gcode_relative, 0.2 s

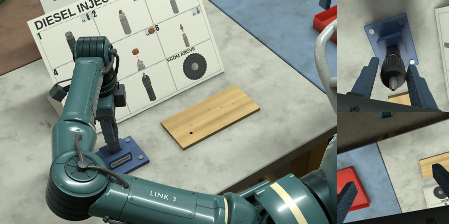R 327 -132 367, 0 0 -100, 0 100 0, 110. L 481 333 112, 0 0 -100, 89 -45 0, 41. Base. Camera -317 545 978, 64 -28 -71, -47 -88 -7

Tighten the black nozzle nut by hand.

T2 G91 G1 X0.0 Y0.0 Z0.0 A0.0 B-0.1 C22.1 S40.8
